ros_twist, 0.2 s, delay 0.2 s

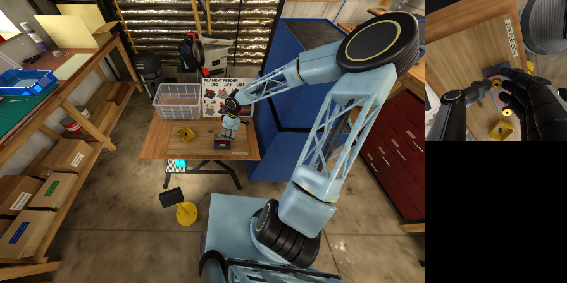R 596 159 130, 0 0 -100, -96 27 0, 20, tips 0 -21 175, 30 16 176, 0 22 178, -30 17 176. Camera 13 210 871, 57 6 -82, 11 -99 0

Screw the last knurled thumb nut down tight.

twist: {linear: {x: 0.002, y: 0.001, z: -0.003}, angular: {x: -0.01, y: 0.00, z: -1.84}}
gripper: {position: 0.005}
thumb: {thumb_x: 0.000, thumb_y: 0.000, thumb_z: 0.000}
index: {index_x: 0.000, index_y: 0.000, index_z: 0.000}
middle: {middle_x: 0.000, middle_y: 0.000, middle_z: 0.000}
ring: {ring_x: 0.000, ring_y: 0.000, ring_z: 0.000}
